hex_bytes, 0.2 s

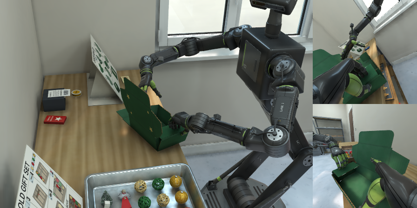R 11 856 1500, 46 74 -49, -50 -23 -83, 96, tips 6 -30 113, 26 145 96, 5 153 102, -17 145 98, -39 123 85. L 129 902 1312, -17 93 32, 42 37 -83, 25, tips 15 -27 124, 21 -67 126, 4 -67 126, -12 -67 121, -28 -69 110. Base. Camera 1791, 1 51 86, 100 -2 0

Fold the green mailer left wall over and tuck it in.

7DA7DE7D67CB86986900084482B8227D975389E7F971388182A74C87D84D7D383A7F58047FF800800800BDF800800800800800800800800800800800800800800800800800800
